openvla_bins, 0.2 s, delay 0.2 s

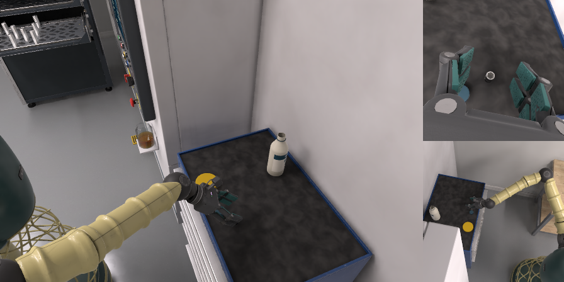R 70 233 996, 76 42 50, 11 67 -73, 72. Camera 1888, -2 -73 -68

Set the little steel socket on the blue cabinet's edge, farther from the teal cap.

135 137 137 128 128 128 163
